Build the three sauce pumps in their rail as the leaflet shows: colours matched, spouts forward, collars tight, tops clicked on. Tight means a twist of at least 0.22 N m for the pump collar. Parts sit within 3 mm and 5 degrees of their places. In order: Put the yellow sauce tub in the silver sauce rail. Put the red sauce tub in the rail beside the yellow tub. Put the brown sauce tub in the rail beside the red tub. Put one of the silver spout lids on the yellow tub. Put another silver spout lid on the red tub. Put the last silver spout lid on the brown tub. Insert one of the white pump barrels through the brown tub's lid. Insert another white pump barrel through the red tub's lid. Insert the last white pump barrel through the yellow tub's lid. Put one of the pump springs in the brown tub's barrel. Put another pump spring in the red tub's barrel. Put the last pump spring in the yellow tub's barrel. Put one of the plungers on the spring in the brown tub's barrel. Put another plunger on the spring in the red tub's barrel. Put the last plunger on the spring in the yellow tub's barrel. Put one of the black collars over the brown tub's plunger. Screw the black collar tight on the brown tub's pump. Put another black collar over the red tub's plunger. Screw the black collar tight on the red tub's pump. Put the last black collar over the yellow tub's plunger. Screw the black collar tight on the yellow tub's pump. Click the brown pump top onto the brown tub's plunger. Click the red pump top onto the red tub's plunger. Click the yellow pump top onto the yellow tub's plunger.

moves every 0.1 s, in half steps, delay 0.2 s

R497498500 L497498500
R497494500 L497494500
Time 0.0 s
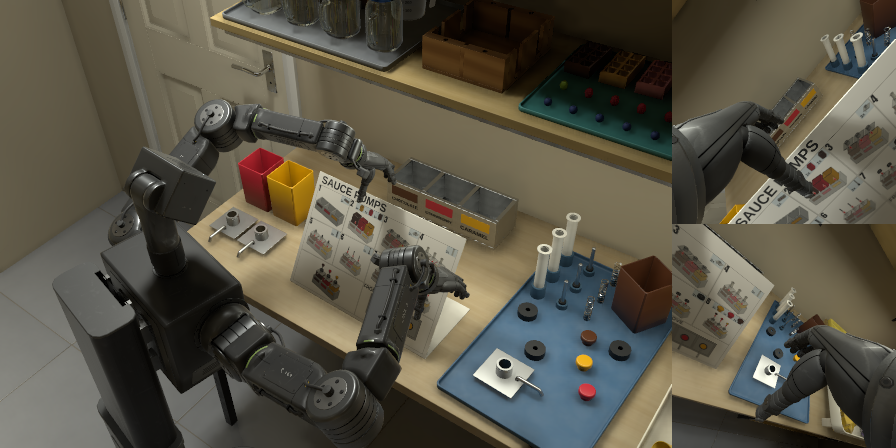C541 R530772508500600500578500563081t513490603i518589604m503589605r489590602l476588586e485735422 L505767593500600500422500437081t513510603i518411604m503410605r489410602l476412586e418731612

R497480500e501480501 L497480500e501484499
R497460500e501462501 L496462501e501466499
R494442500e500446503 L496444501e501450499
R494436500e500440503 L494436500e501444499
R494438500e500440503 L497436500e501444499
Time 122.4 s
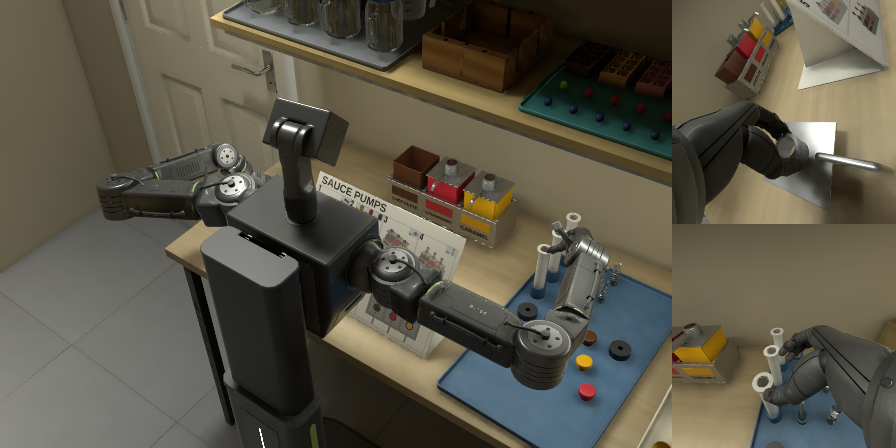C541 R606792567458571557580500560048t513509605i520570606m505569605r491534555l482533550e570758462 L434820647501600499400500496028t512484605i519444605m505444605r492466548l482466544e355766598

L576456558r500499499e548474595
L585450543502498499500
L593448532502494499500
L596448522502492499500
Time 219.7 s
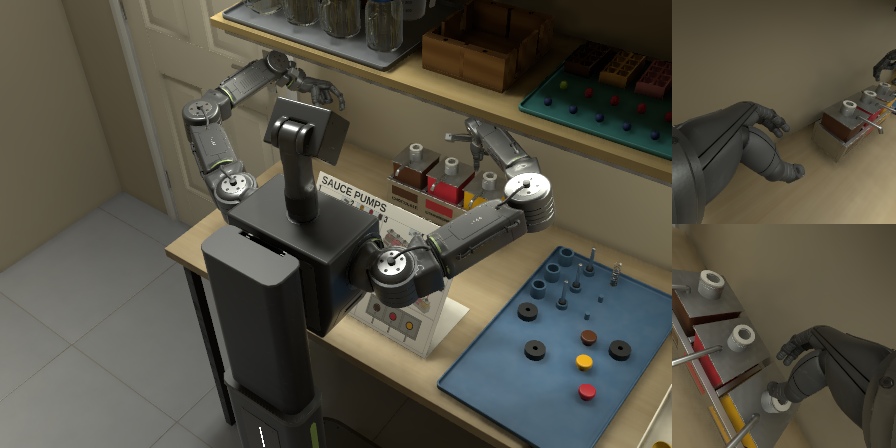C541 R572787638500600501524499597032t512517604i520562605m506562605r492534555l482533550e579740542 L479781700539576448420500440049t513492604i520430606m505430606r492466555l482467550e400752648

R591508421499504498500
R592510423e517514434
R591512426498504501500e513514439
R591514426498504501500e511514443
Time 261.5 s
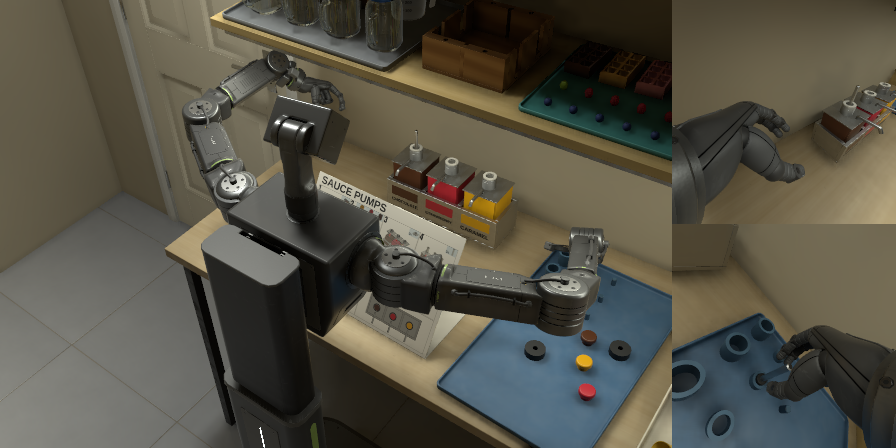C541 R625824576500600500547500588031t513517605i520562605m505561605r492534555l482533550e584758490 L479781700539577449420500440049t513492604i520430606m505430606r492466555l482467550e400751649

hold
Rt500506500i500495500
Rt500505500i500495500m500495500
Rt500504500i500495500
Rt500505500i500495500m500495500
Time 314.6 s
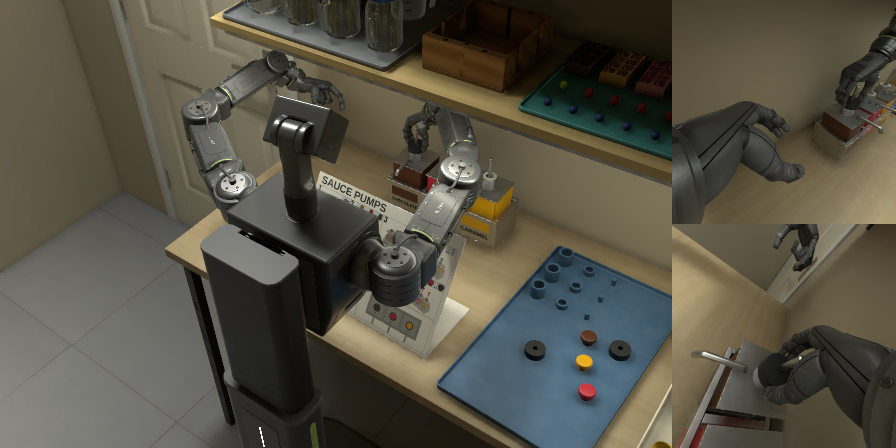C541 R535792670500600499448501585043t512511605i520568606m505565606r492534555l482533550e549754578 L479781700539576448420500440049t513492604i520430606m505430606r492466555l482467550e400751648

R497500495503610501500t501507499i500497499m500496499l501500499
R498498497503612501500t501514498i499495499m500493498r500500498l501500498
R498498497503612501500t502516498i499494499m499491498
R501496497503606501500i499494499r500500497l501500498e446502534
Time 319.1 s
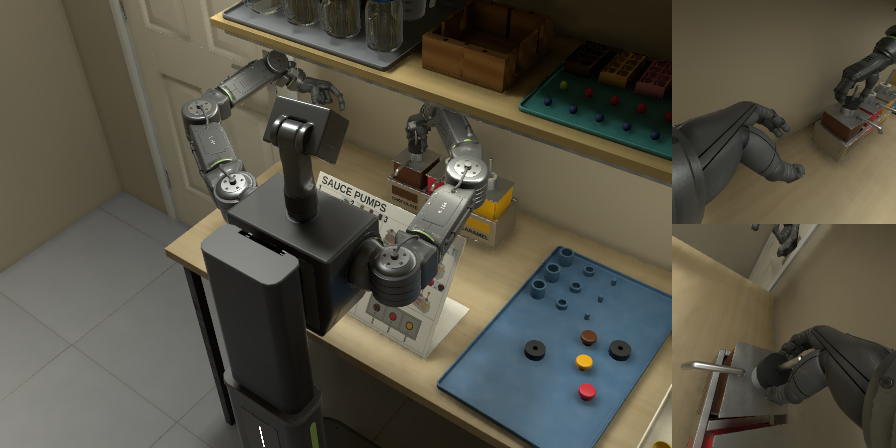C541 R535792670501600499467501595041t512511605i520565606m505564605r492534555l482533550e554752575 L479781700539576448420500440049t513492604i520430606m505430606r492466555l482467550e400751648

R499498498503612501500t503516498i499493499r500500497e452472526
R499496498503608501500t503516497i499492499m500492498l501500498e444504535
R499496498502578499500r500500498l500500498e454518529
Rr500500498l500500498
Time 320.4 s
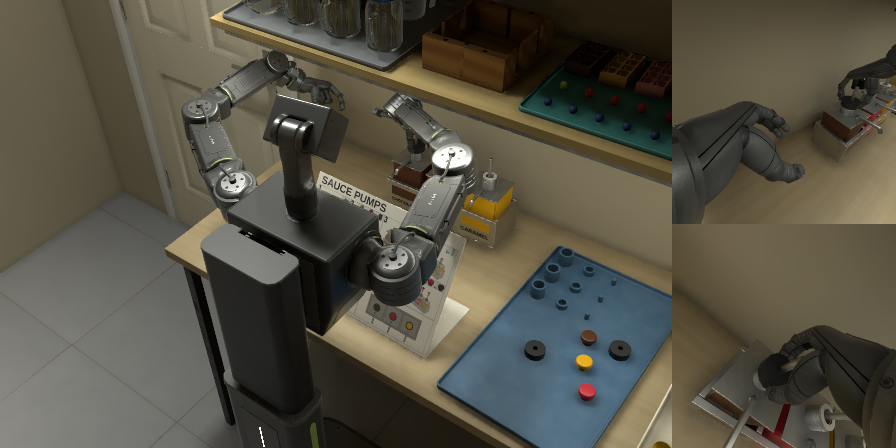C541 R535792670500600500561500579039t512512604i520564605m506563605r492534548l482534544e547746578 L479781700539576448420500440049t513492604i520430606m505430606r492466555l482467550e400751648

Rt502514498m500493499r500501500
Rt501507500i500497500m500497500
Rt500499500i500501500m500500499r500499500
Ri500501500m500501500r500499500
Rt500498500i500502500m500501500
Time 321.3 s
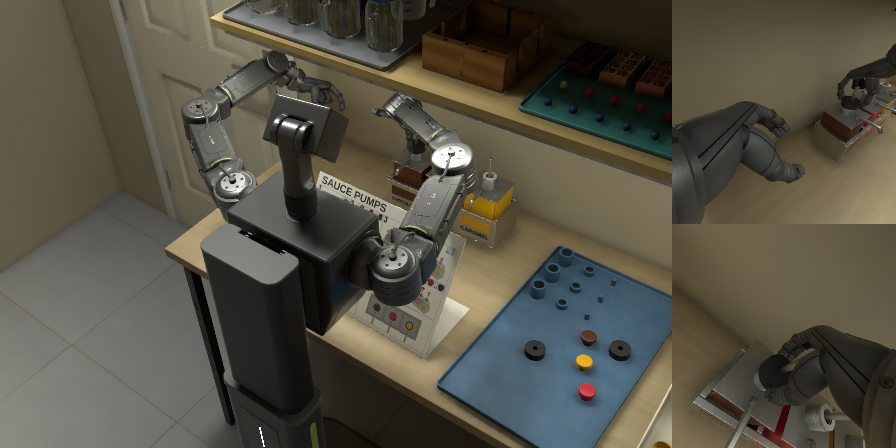C541 R535792670500600500561500579045t511509604i520567606m505566605r492534548l482535543e547746578 L479781700539576449420500440049t513492604i520430606m505430606r492466555l482467550e400751648

Rt500499500r500500506
Rm500501500
R498498497t500501500
R497498495r499500502l500499503
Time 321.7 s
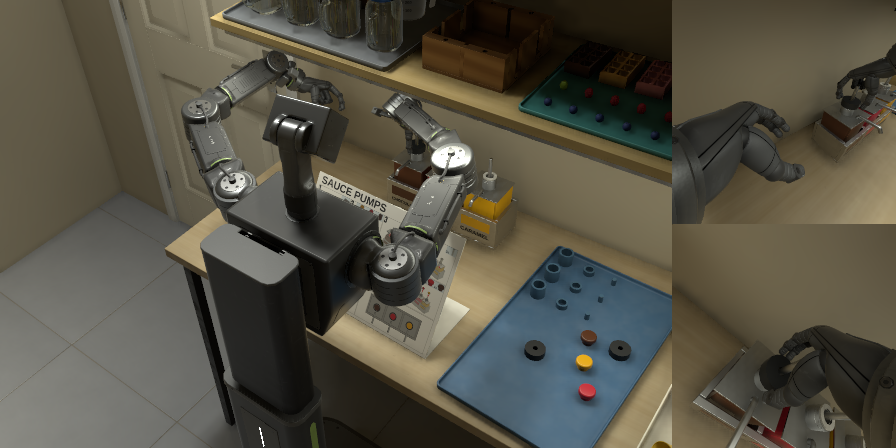C541 R535792670500600500561500579054t512506604i520572606m505573605r492533551l482534546e547746579 L479781700539576449420500440049t513492604i520430606m505430606r492466555l482467550e400751648

R495498496500474500500l500500501
R497498495500438500500l500500501
R500498496500408500500l500500501
R501500495501394502500
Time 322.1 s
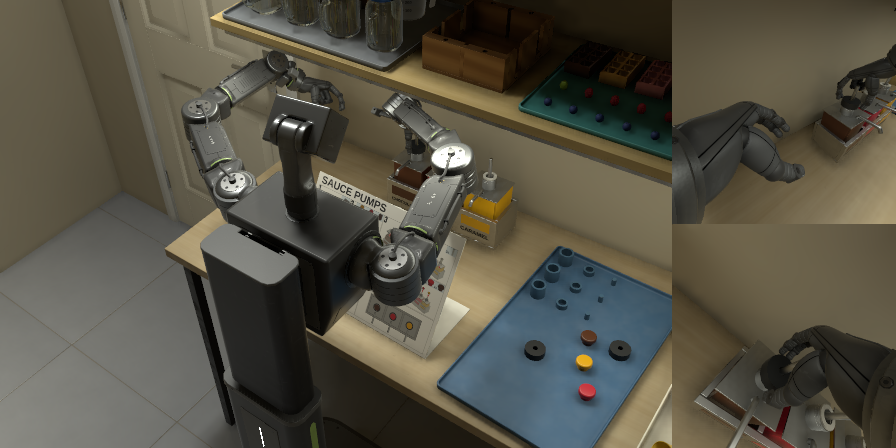C541 R534792670500600500558500581054t512506604i520573606m505573605r491534555l482533549e547746578 L479781700539576448420500440049t513492604i520430606m505430606r492466555l482467550e400751648

R502498496503390501500
R502498496503388501500
R502498499503386501500
R502498499501388502500l501500500e447520536 Le504500500
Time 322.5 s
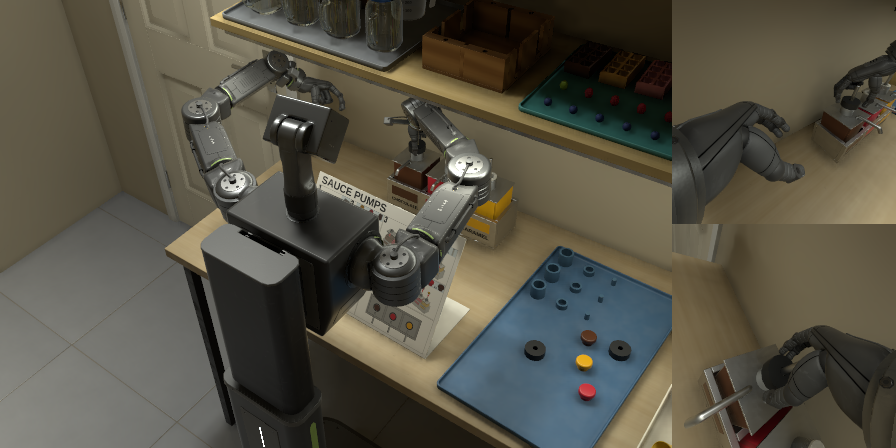C541 R534792669500600499506501600054t512506604i520573606m505573605r491534555l482533550e555751574 L479781700539577449420500440049t513492604i520430606m505430606r492466555l482467550e400751648

R499498498502412503500e441504537 Le507500500
R498498497504448502500
hold
hold
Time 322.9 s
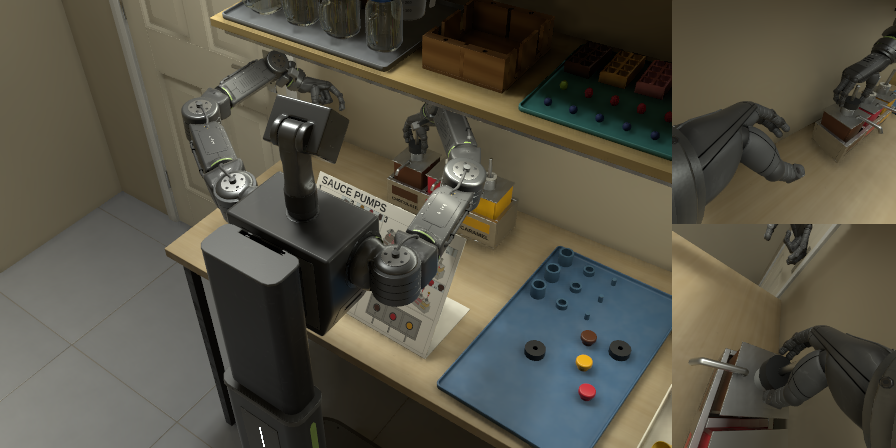C541 R535792670500600499447501584054t512506604i520573606m505573605r491534555l482533550e550755578 L479781700539577449420500440049t513492604i520430606m505430606r492466555l482467550e400751648

hold
hold
hold
hold
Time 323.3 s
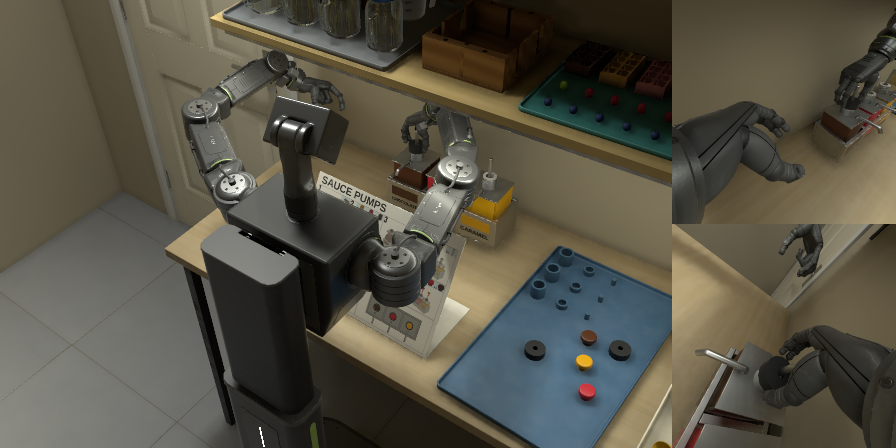C541 R534792670499600500439499579054t512506604i520573606m505573605r491534555l482533550e548755579 L479781700539577449420500440049t513492604i520430606m505430606r492466555l482467550e400751648

R500498493
hold
hold
hold
R500500496
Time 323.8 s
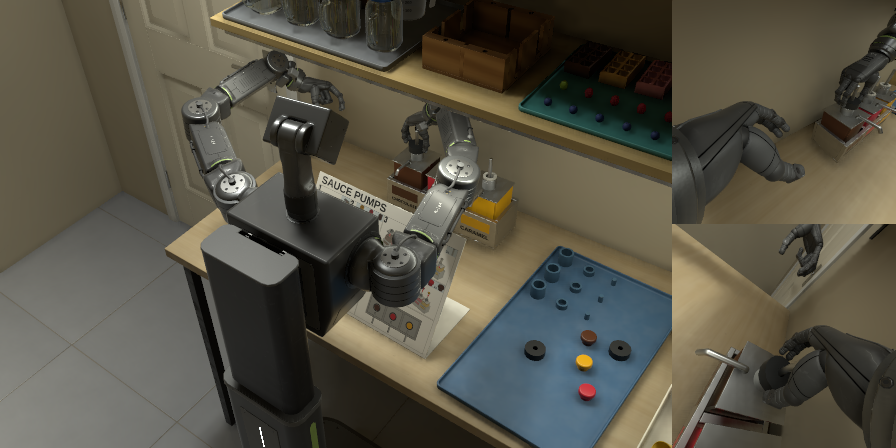C541 R535792670500600500439500579054t512506604i520573606m505573605r491534555l482533550e548755579 L479781700539576449420500440049t513492604i520430606m505430606r492466555l482467550e400751648

hold
hold
Rt500504500i500497500m500496500
Rt500505500i500496500m500495500
Rt500505500i500496500m500495500
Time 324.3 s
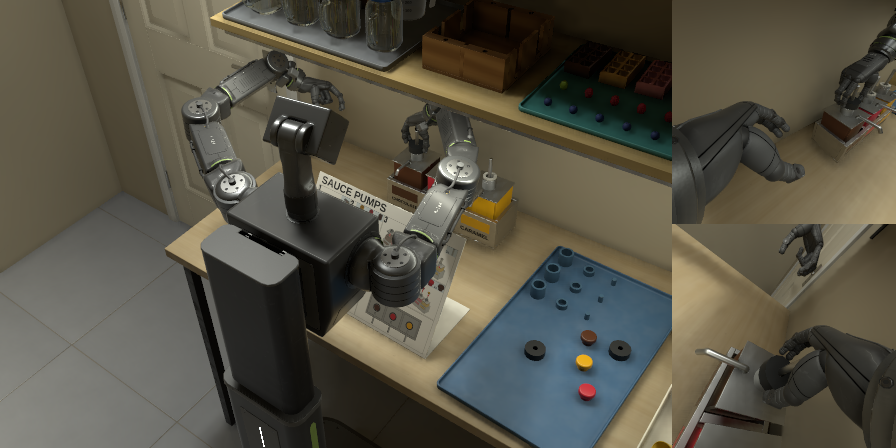C541 R535792670500600500439500579054t512506604i520573606m505573605r491534555l482533550e548755579 L479781700539576449420500440049t513492604i520430606m505430606r492466555l482467550e400751648

Rt501500500i500495500m500495500
Rt500499500i500495500m500495500
Ri500495500m500495500
Ri500494500m500495500
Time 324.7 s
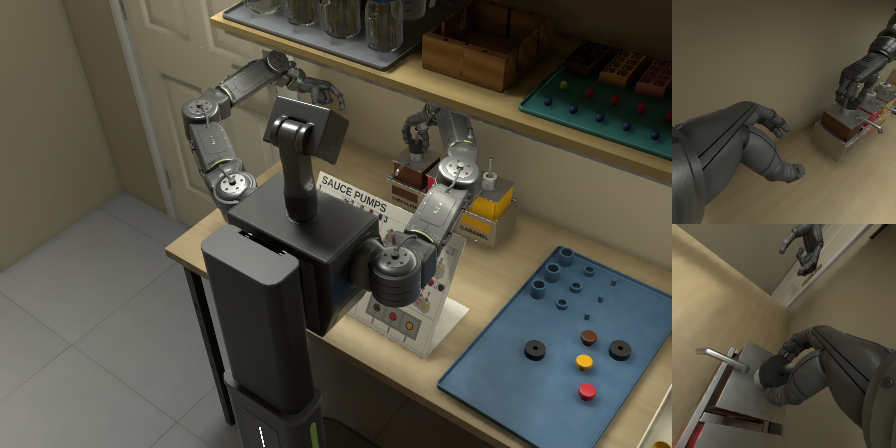C541 R535792670500600500439500579046t512509604i520568606m505567605r491534555l482533550e548755579 L479781700539577449420500440049t513492604i520430606m505430606r492466555l482467550e400751648

Ri500494500m500500499
R500498493500512500500t500502500i500499499m500499499
R502498492500544500500t501509500i500498499m500497499r500500499
R502498492500578500500t501515499i499495499m500493499r500500498l500500498
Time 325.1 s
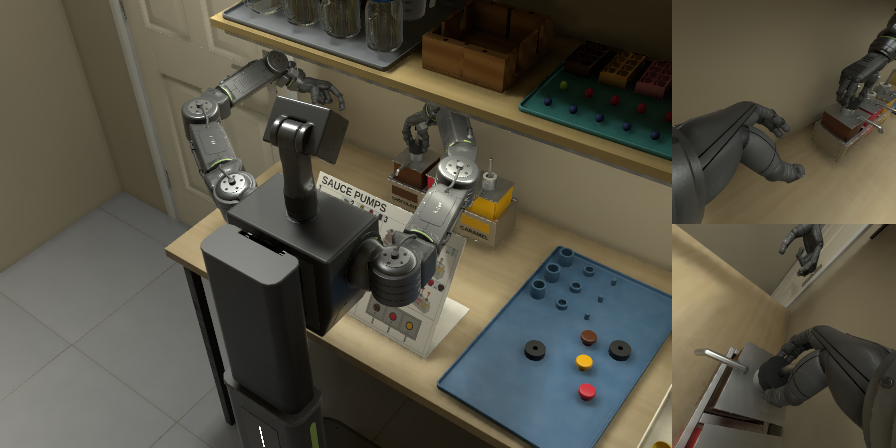C541 R534792670500600500439500579043t512507604i520562606m505563606r491534555l482533550e548755579 L479781700539576448420500440049t513492604i520430606m505430606r492466555l482467550e400751648

R502498492500600500500t502517498i499492499m500492498
R502498492501608502500t502515498m500491498r500500497l501500498e518448483
R499498494503610501500t502515498i499490498m499490497l501500498
R500498496503612501500r500500498
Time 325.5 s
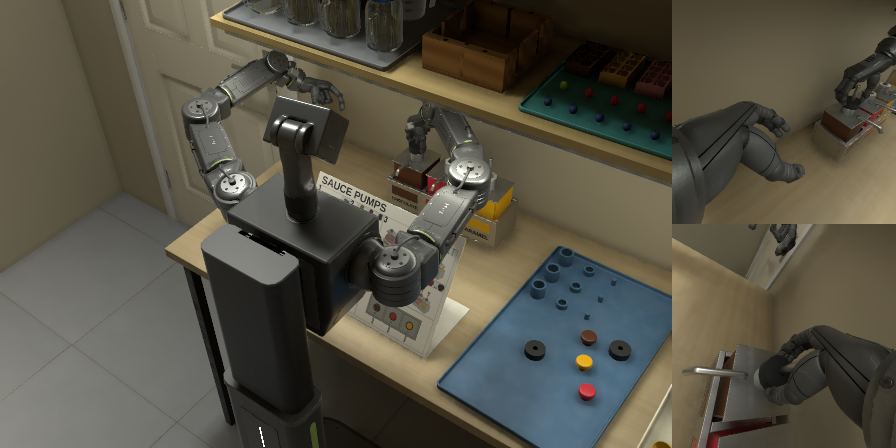C541 R535792670501600499470501596040t512510605i520563605m506564605r491534554l482533548e555752574 L479781700539576448420500440049t513492604i520430606m505430606r492466555l482467550e400751648

R498498497503612501500r500500498l500500498
R500498496502602499500e446500534
R500498496502570499500t503516498m500492498r500500498l500500498e458514527 Le505508504
hold
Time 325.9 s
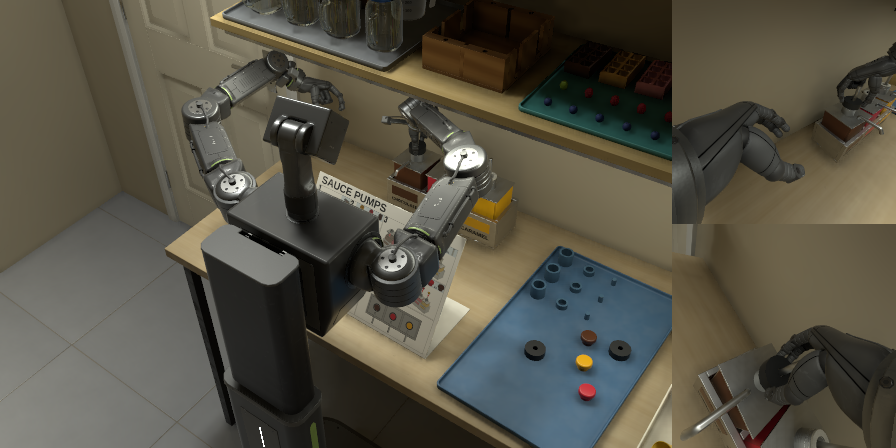C541 R535792669500600500533500594040t511510604i520562605m505563605r491533551l482533546e552744575 L479781700539576448420500440049t513492604i520430606m505430606r492466555l482467550e400751648

Rr500501498l500501498
hold
hold
Rt502514498i498492499r500501499
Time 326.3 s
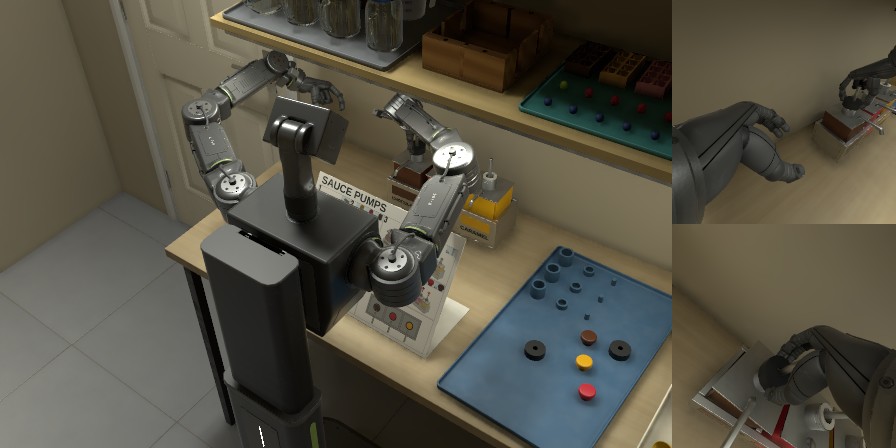C541 R535792669500600501560499580039t512510605i521562605m505562605r492533549l482533544e548745578 L479781700539576448420500440049t513492604i520430606m505430606r492466555l482467550e400752648

Rt501506500i499497500m500497500
Rt500499500i501500500m500501500r500500501
Ri501501500r500499501
R500498496t500498500i500501500m500501500
Rt500498500i500502500m500502500
Rt500496500i500504500m500504500
Rt500496500i500508500m500508500r500500503l500500502
Rt501499500i499507500l500499503
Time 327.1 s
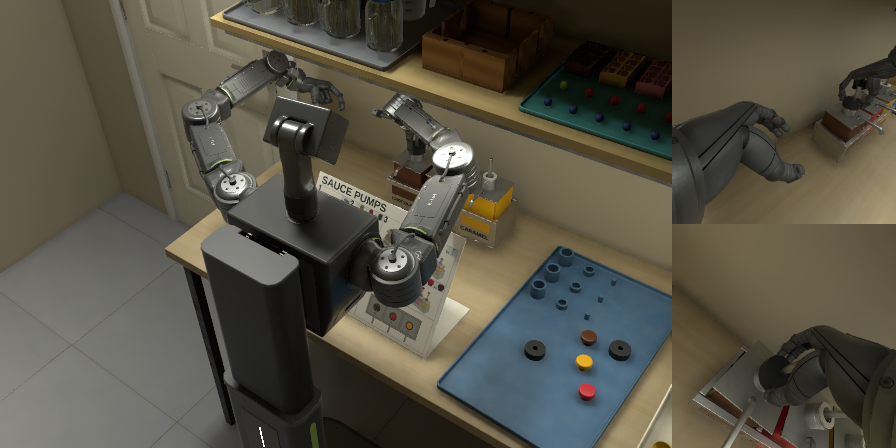C541 R535792669500600500560499580044t512508605i521564606m505565605r492534549l482534543e548745578 L479781700539576449420500440049t513492604i520430606m505430606r492466555l482467550e400752648

Rr500499503l500499505
Rr500500502
R501498497500476500500t500501500r500500502l501500503
R501498497498440501500m501500500r500500502
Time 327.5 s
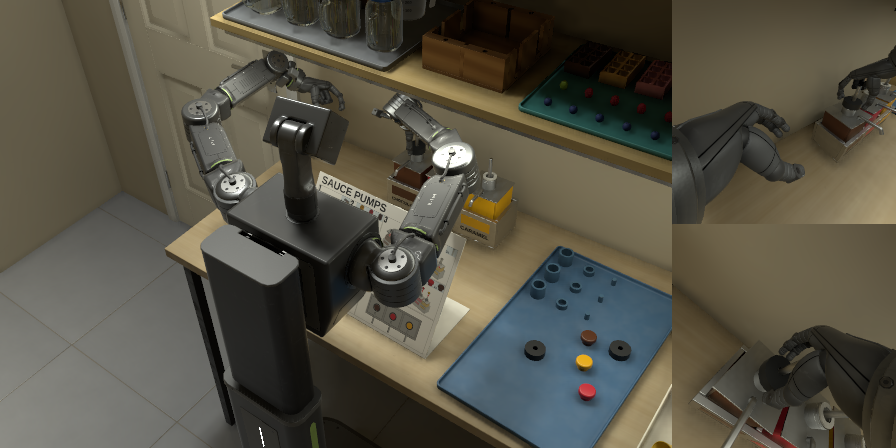C541 R535792669500600500560499580054t512505605i520572606m505572605r492533552l482533546e548745578 L479781700539576449420500440049t513492604i520430606m505430606r492466555l482467550e400752648

R502498496498410501500r500500502
R504498495500396500500l500500501
R504498495501390502500
R502498496501390502500
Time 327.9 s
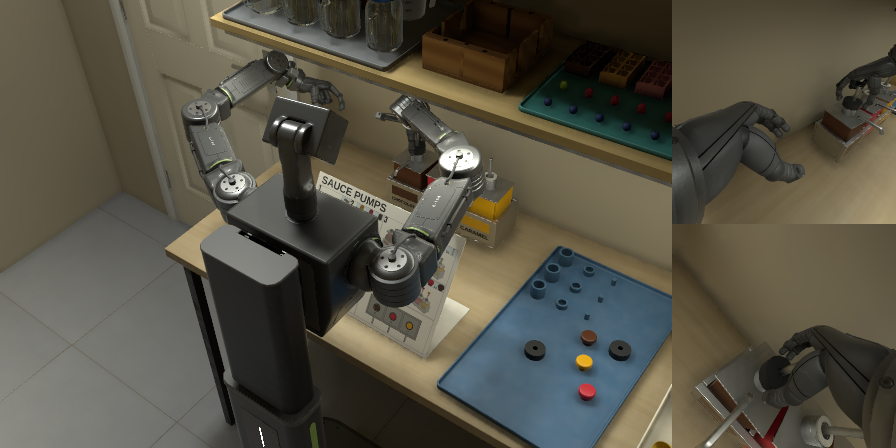C541 R535792669500600499537501593054t513506605i520572606m505573605r492533554l482533549e552747575 L479781700539576448420500440049t513492604i520430606m505430606r492466555l482467550e400752648

R503498498501390502500r500500501
R503498498501390502500e454522532 Le504500500
R501500497504414502500e449506532
R500498496504448502500
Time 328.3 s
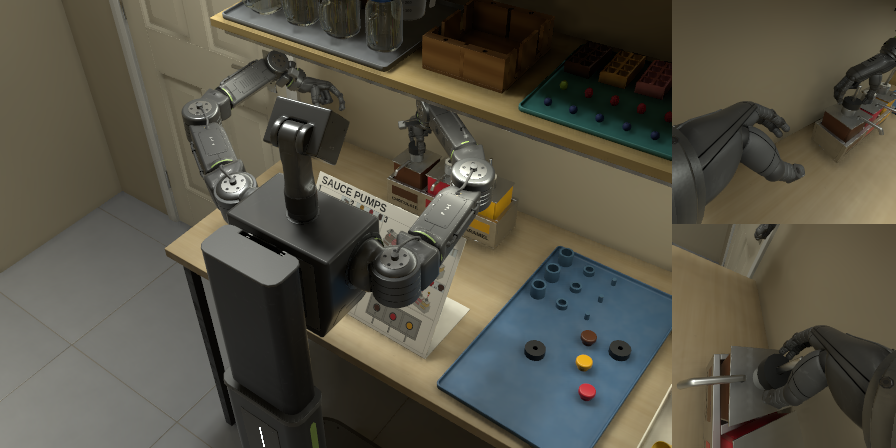C541 R535792669501600498475502597054t513506605i520572606m506573605r492533555l482533550e555754574 L479781700539577449420500440049t513492604i520430606m505430606r492466555l482467550e400752648

hold
hold
hold
R500498496
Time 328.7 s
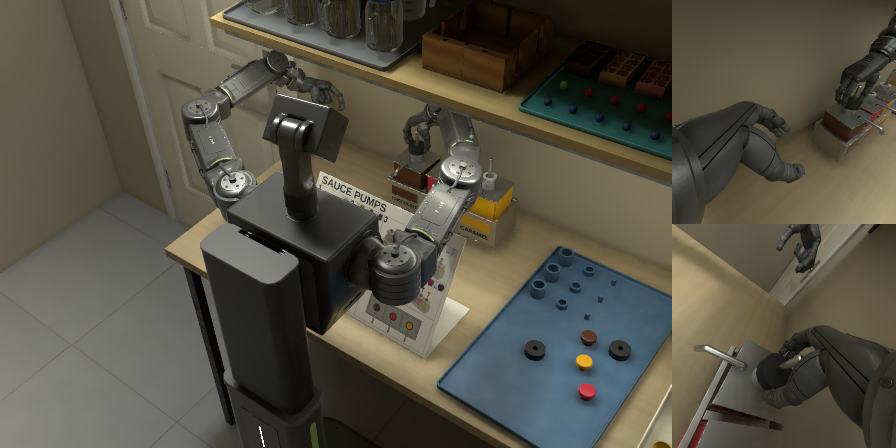C541 R535792669500600499440500580054t513506605i520572606m506573605r492533556l482533550e549754578 L479781700539576449420501440049t513492604i520430606m505430606r492466555l482467550e400751648

Rt500504500i500497500m500496500
Rt500505500i500496500m500495500
Ri500496500m500495500
Rt500504500i500496500m500495500
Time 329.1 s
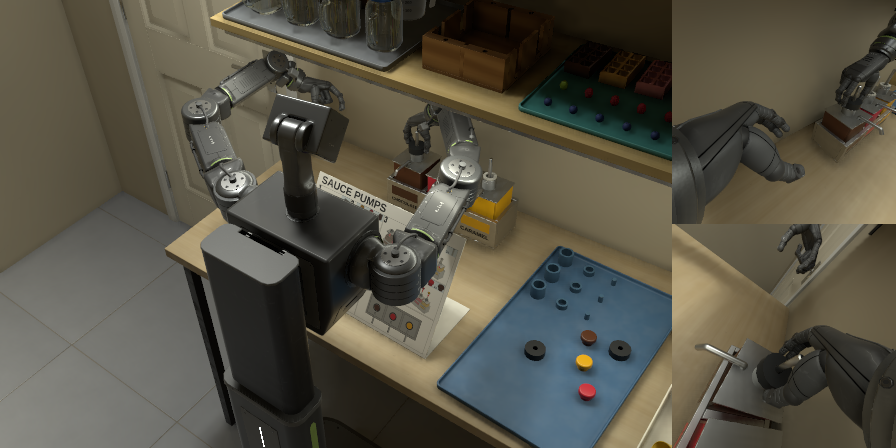C541 R536792669500600499440500580050t513508605i520571606m506571605r492533556l482533550e549754578 L479781700539576448420500440049t513492604i520430606m505430606r492466555l482467550e400751648

Rt500504500i500495500m500495500
Rt500504500i500495500m500495500
Rt500499500i500499500m500495500
Rt500503499i500498499m500498499
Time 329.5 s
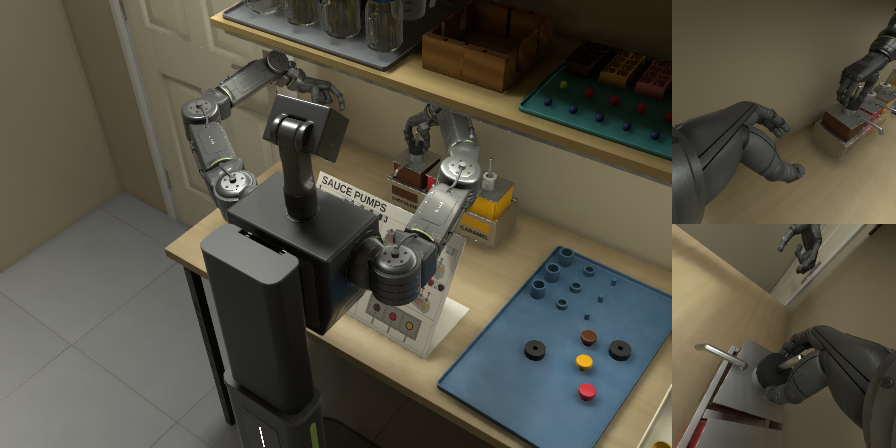C541 R536792669500600499440500580041t513511605i520566606m506564606r492533556l482533550e549754578 L479781700539577449420500440049t513492604i520430606m505430606r492466555l482467550e400751648

Rt501510499i500496499m500497499r500501498l500500498
Rt501517498i499493499m499494498r500500497
R500498496500510500500t501516498
R498498497500544500500t501516497i499491499m500492498r500500498l501500498
R498498497500576500500r500500498
R495498496502598499500r500500498l501500498e537460472
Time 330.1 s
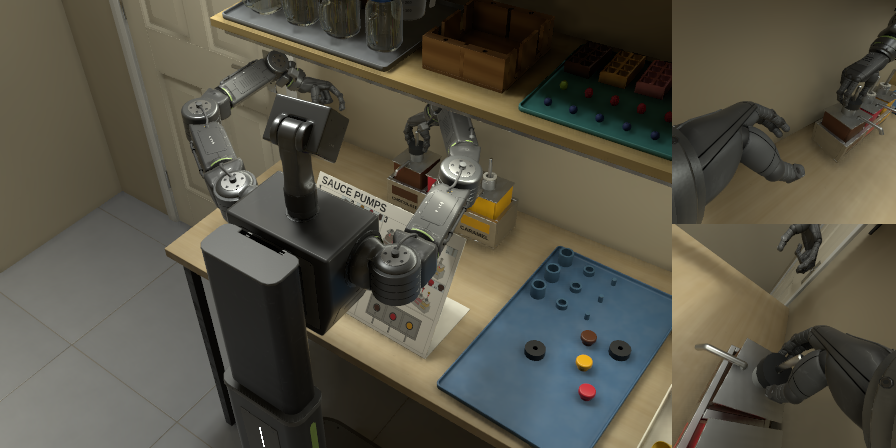C541 R536792669500600499441500581039t512513604i520565605m505563605r492534553l482533548e549754578 L479781700539577449420500440049t513492604i520430606m505430606r492466555l482467550e400751648

R494500494502606499500r500500498l500500498e513446486
R495500496503610501500e486444504
R495498496501612502500t504517497r500500498l500500498
R496498498502612499500e450482529
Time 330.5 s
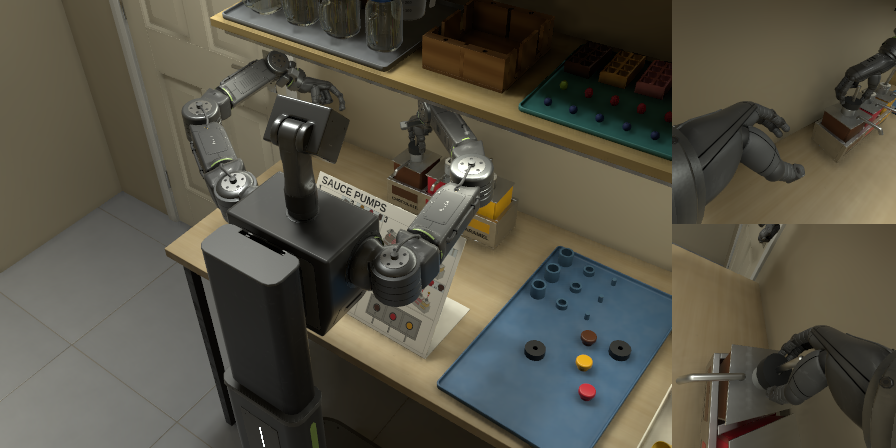C541 R536792669501600499486501599039t511512604i520564605m506563605r492533551l483533546e555749573 L479781700539577448420500440049t513492604i520430606m505430606r492466555l482467550e400751648

R496498498502600499500t506516498r500501498l500501498e447510536
R496498498502568499500e459520529
hold
hold
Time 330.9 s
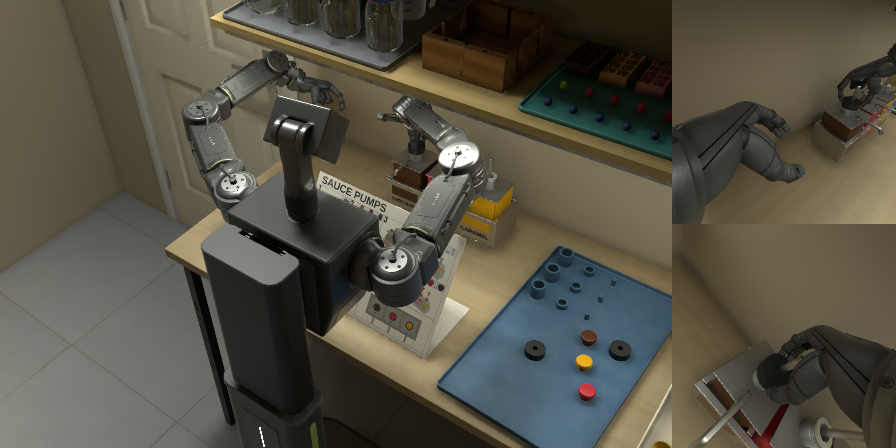C541 R535792669500600499547501588038t511513604i520564605m506563605r492534549l482533544e550743576 L479781700539576449420500440049t513492604i520430606m505430606r492466555l482467550e400752648

R498498497500504500500r499501499l500501500
hold
hold
Rt504515498i499493499m499493498
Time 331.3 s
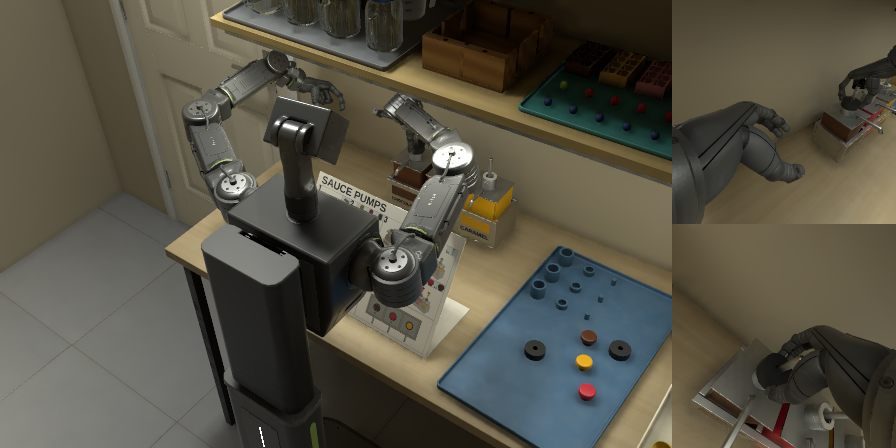C541 R535792669500600500560500580039t512513604i520565605m506563605r492535548l482534543e547745578 L479781700539577449420500440049t513492604i520430606m505430606r492466555l482467550e400752648

Rt502507499i499497499m500497499
Rt500499500i500501500m501500500
Rm501501500
Rt500498500i500501500m500501500
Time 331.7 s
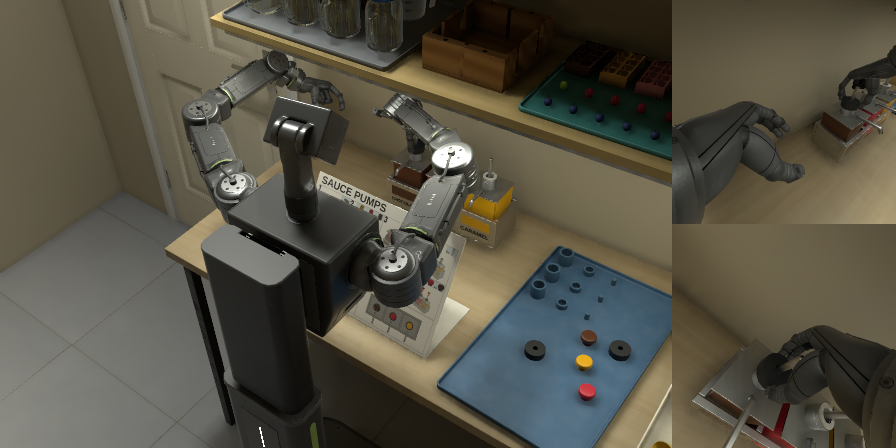C541 R535792669500600500561500580040t512512604i520566605m505564605r491535547l482535543e547745578 L479781700539577449420500440049t513492604i520430606m505430606r492466555l482467550e400752648

Rt500498500i500502500m500502500
Rt500496500i500504500m500504500
Rt501495500i500506500m500508500r500500503l500499503
Ri500504500r500499503
Rt501498500m500504500r500499506l501498503
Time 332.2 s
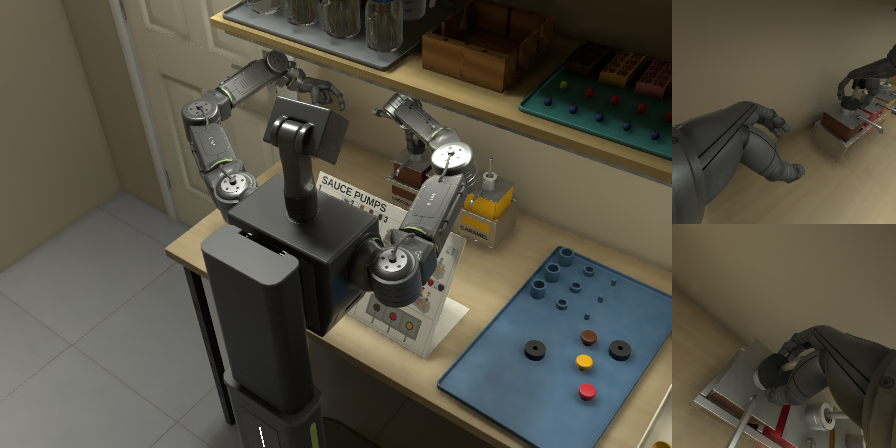C541 R535792670500600500561500580046t512509604i520568605m506567605r491535547l482535543e547745578 L479781700539576448420500440049t513492604i520430606m505430606r492466555l482467550e400752648

Rl500499502
R500500496500474500500m500499500r500500504
R500500496498440501500l500500501
R500500496500410500500t500501500l500500501
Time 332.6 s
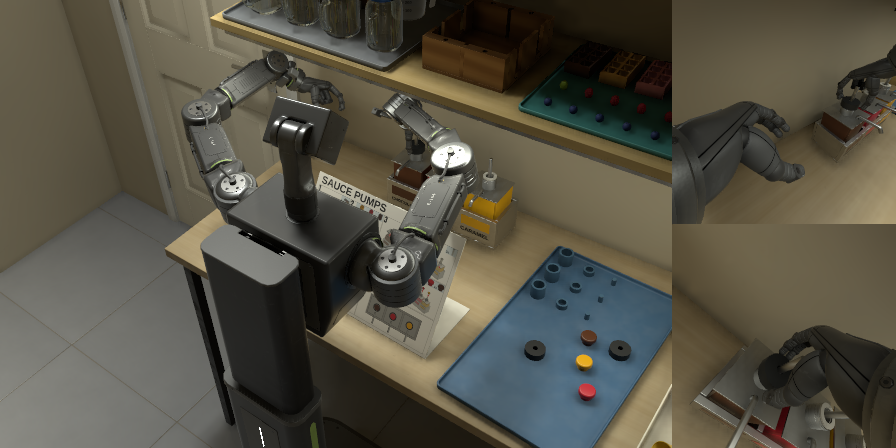C541 R535792669500600500561500580054t513506604i520572605m506573605r491534553l482533547e547745578 L479781700539576449420500440049t513492604i520430606m505430606r492466555l482467550e400752648

R501498495500394500500l500500501
R502496496501390502500l500500501
R501498497501388502500l501500501
R500498496502388503500l501500501
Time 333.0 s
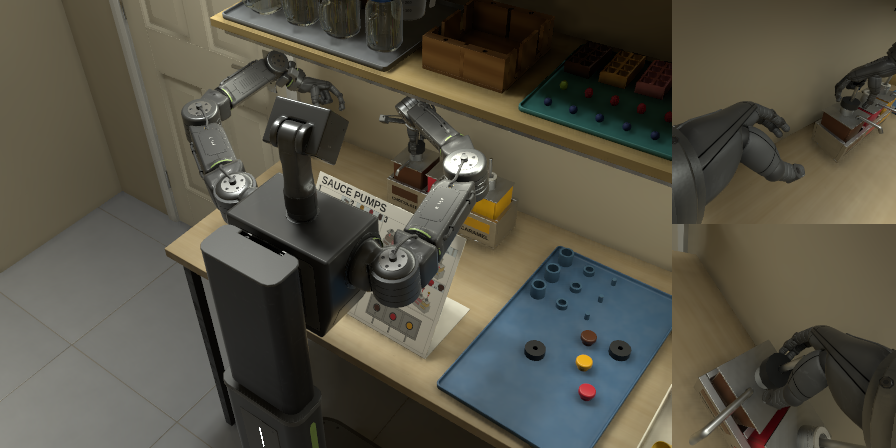C541 R535792669500600499522501597054t513506604i520572605m505572605r491534555l482533548e554748575 L479781700539576449420500440049t513492604i520430606m505430606r492466555l482467550e400752648

R500500496502390503500l500500501e457522530 Le504500500
R499500494504414502500l500500501e450504534
Le505498501
R500496496503480501500
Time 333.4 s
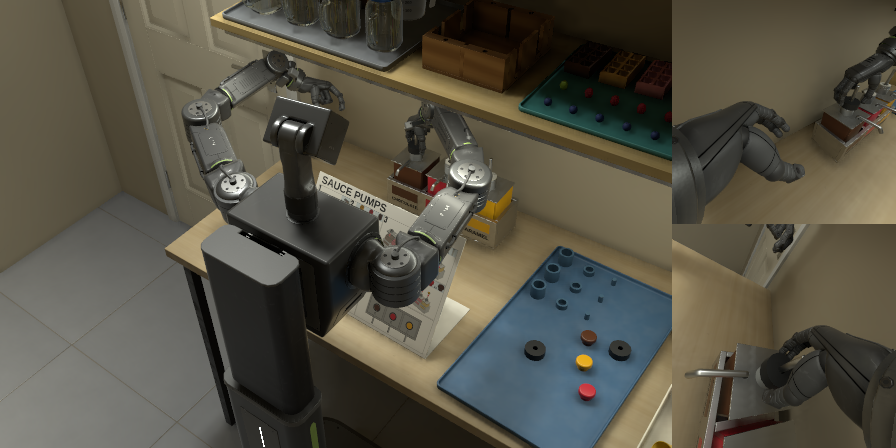C541 R535792669500600498459502591053t513506604i520572605m505572605r491534555l482533549e553755576 L479781700539577449420500440049t513492604i520430606m505430606r492466555l482467550e400752648

hold
hold
hold
Rt500504500i500496500m500496500
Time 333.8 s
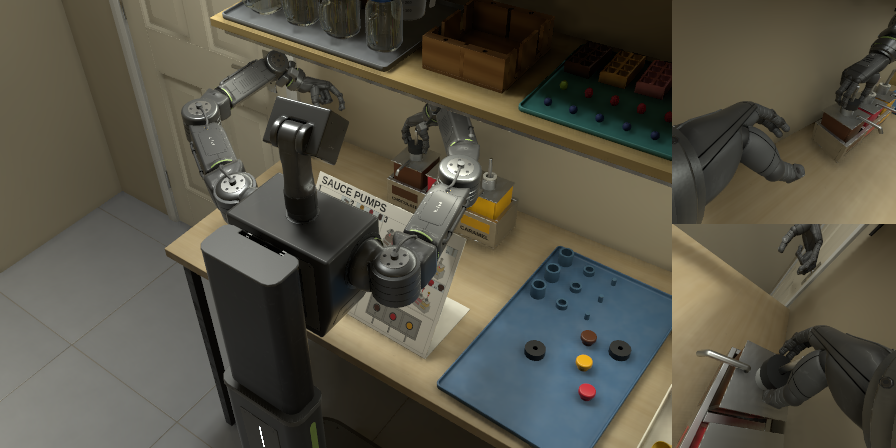C541 R535792669499600499440500580053t513506604i520572605m505572605r491534555l482533550e549753578 L479781700539576449420501440049t513492604i520430606m505430606r492466555l482467550e400752648

Rt500506500i500495500m500495500
Ri500495500m500495500
Rt500505500i500495500m500495500
Rt500504500i500495500m500500499
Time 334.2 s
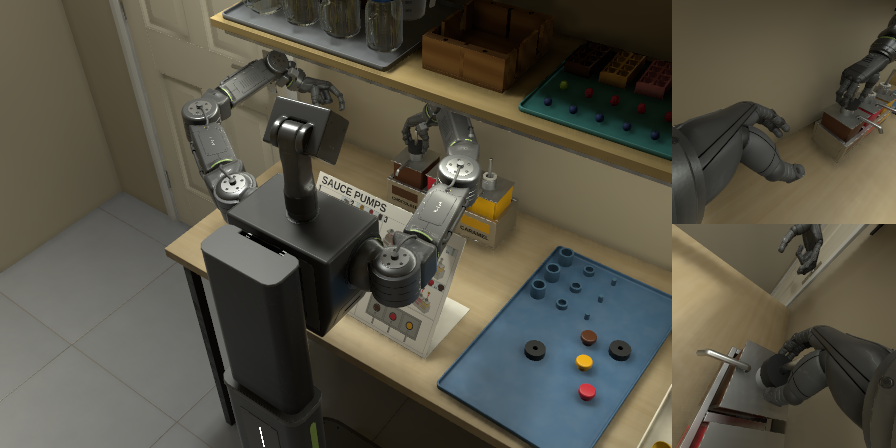C541 R535792669499600499440500580046t513510604i520568605m505569606r491534555l482533550e549753578 L479781700539576448420500440049t513492604i520430606m505430606r492466555l482467550e400752648

Rt499500500i500499500m500499500
Rt500506499i500498499m500496499
Rt501512498i499495499m500493498r500500497l500500498
R500498496502510499500t501515498i499493499m500492498l501500498
R500498496501542497500
R500500496499576498500t501515498i499492500m500491499r500500498l501500498e541484471
R500500496500598500500r500500498e534470475 Le508502502
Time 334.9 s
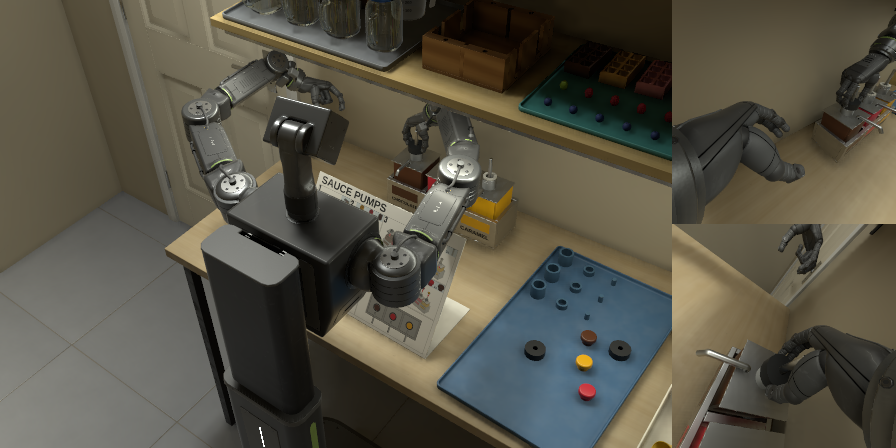C541 R535792669500600499441500581041t513513604i520566605m505567605r491534553l482533548e549753578 L479781700539576448420500440049t513492604i520430606m505430606r492466555l482467550e400752648

R500500496503608501500i499491499r500500498l500500498e512458488
R501502497503610501500r500500498l500500498e488454503
R501500497502610499500
R501500497502610499500t503515498i499492499r500501498l500501498e450482529
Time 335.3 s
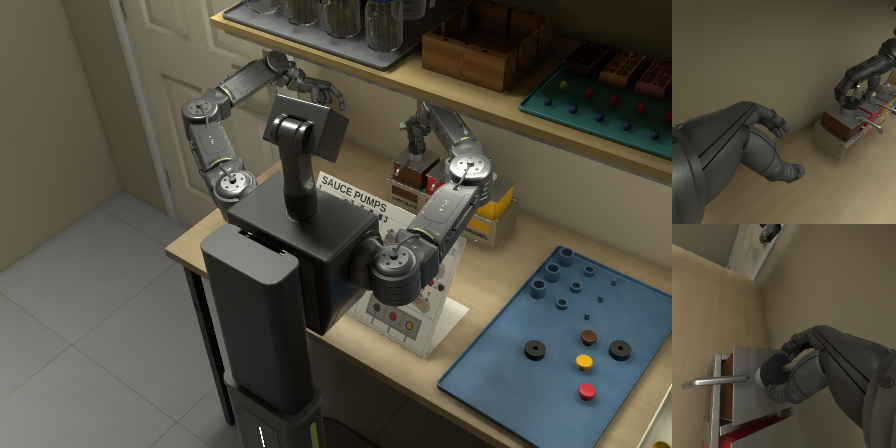C541 R535792669500600499486502599040t512514604i520566606m506567605r491534551l483533546e555749574 L479781700539577448420500440049t513492604i520430606m505430606r492466555l482467550e400751648

R501500497502602499500e446510534
R501500497502570499500e459520529
R500500496500536500500
Rt502516497i499493499m499493498r500501499l500501499
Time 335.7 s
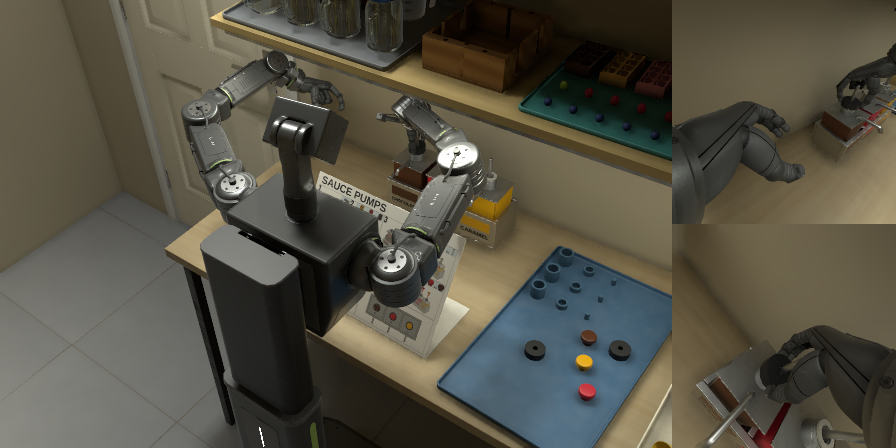C541 R535793670500600499547501588040t513513605i520565605m506566605r492535549l482534544e549744576 L479781700539576448420500440049t513492604i520430606m505430606r492466555l482467550e400752648

hold
hold
Rt501510499i499495499m500495499
Rt500502500i500498500m500499500
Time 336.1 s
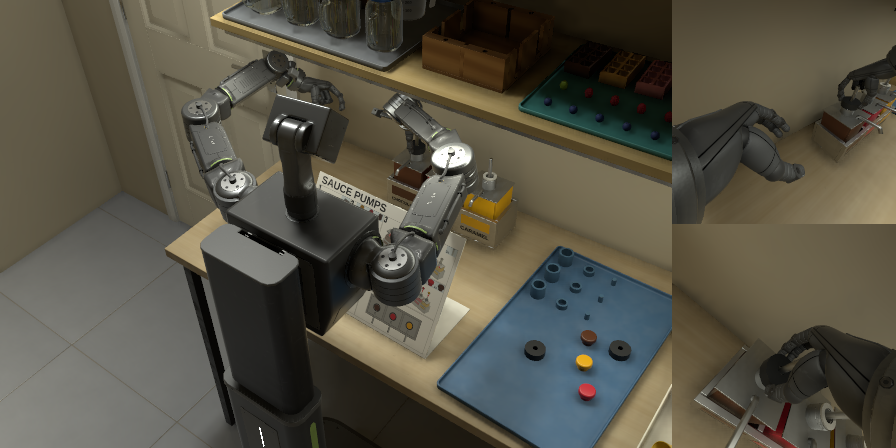C541 R535793669500600500560501580040t513513604i520565605m505566605r492536548l482535543e547745578 L479781700539577449420500440049t513492604i520430606m505430606r492466555l482467550e400751648

Rt500499500i500501500m501500500
Rt500498500i500501500m500501500
Rt500498500i500502500m500502500
Rt500497500i500502500m500502500
Rt500495500i500505500m500505500r500500501l500499502
Rm500504500r500500503l501498503
Rr500499503l500498504
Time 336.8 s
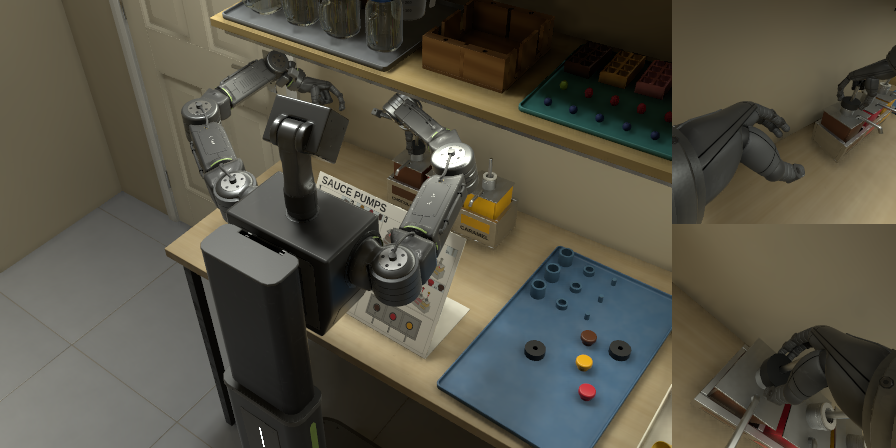C541 R535793669500600499560501580047t513510605i520569605m505569605r492536548l482535543e547746578 L479781700539576448420500440049t513492604i520430606m505430606r492466555l482467550e400751648

Rr500497504
R502498496500490500500r500498503
R502498496500458500500r500499503l500500501
R501500495500424500500l501500501
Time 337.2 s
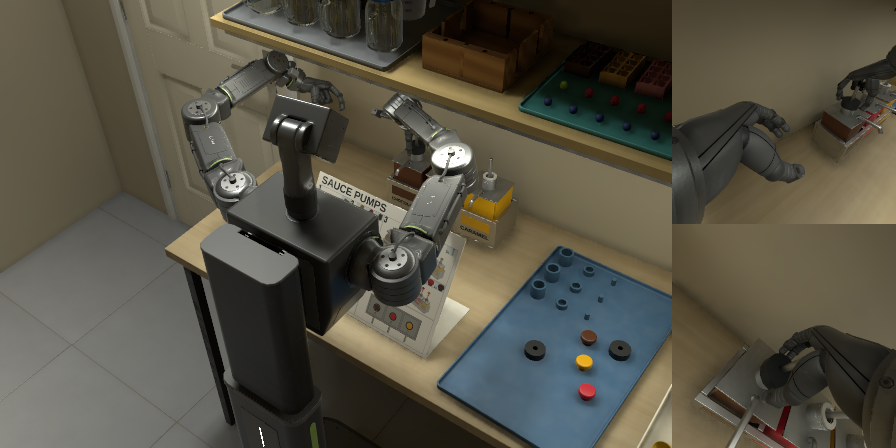C541 R535793669500600499560501580054t513506605i520572605m505573605r492534552l482533547e547746578 L479781700539576449420500440049t513492604i520430606m505430606r492466555l482467550e400751648

R501500495501402502500r500500502l501500501
R501500495501392502500l500500501
R501498495503390501500l500500502
R500498496503390501500r500501501
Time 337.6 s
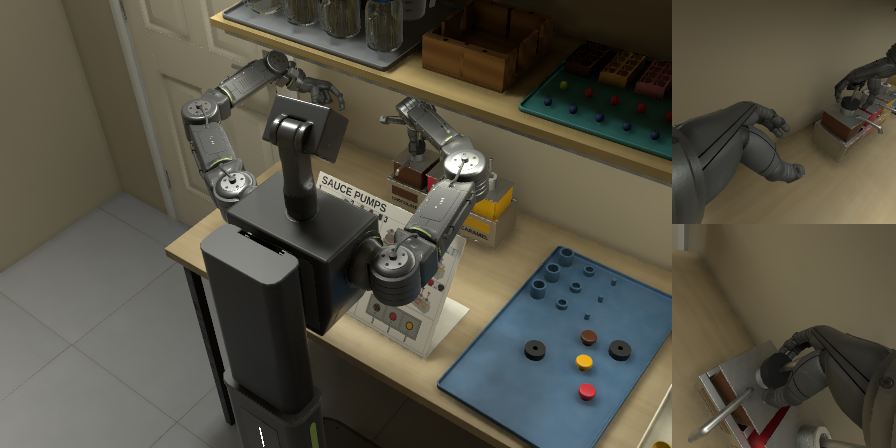C541 R535793669500600498522502597054t513506605i520572605m505573605r492533554l482533548e553748575 L479781700539576449420500440049t513492604i520430606m505430606r492466555l482467550e400751648

R501498497502390503500
R501498497502400503500e447514536 Le504500500
R500500496502430503500e452500528
hold
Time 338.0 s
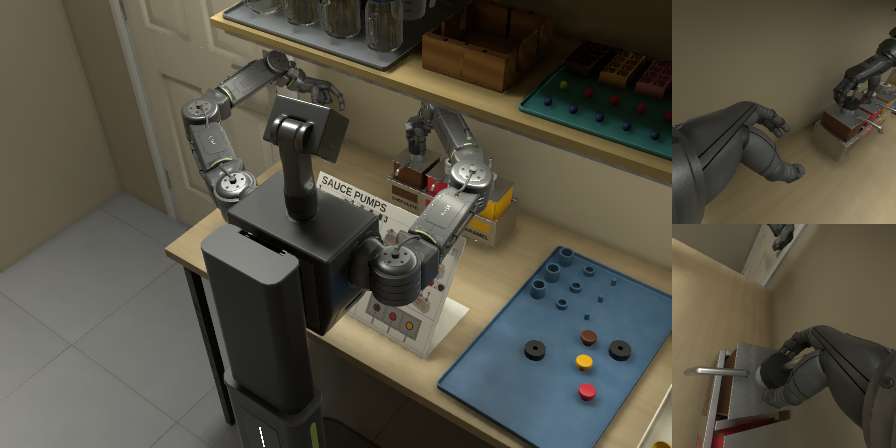C541 R535793669501600498460502592054t513506605i520572605m505573605r492534555l482533550e554755575 L479781700539577449420500440049t513492604i520430606m505430606r492466555l482467550e400751648

hold
R501496495502498499500
hold
Rt500501500i500499500m500499500
